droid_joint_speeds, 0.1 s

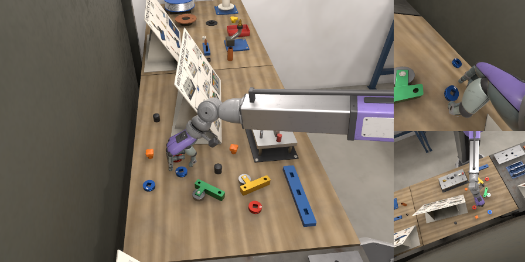R joints 31 80 254 24 -50 -42, 783 -354 34, 0 0 -100, 100 1 0, 30, tips 15 14 122, 15 82 123, 6 36 87, -9 31 78, -18 32 70. Torso joints 708. Base. Camera 843 373 834, -12 -74 -67, -98 21 -5

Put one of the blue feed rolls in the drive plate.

[0.00, -0.03, 0.003, 0.01, 0.02, -0.01, 0.68, 0.000, 0.000, 0.000, 0.001, 0.012, 0.000, 0.000, 0.000, 0.000, 0.000, 0.000, 0.000, 0.000, 0.000, 0.000, 0.000, 0.000, 0.000, 0.00]
